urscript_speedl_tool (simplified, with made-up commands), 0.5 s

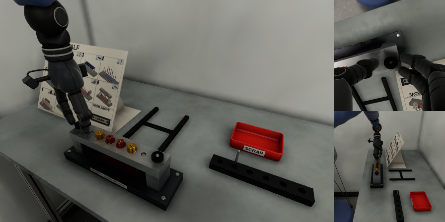R -246 306 431, 0 100 0, -67 0 74, 39, tips 0 -31 177, 15 30 178, -15 30 178. Base. Camera 435, 0 54 84, 100 1 0

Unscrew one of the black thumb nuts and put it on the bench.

speedl(in_tool([0.002, 0.001, 0.005, 0.00, 0.00, 1.04]), a=5)
rq_move(232)
set_thumb([0.000, 0.027, 0.000])
set_index([0.000, -0.024, 0.000])
set_middle([0.000, -0.026, 0.000])
set_base([0.000, 0.000, 0.000])
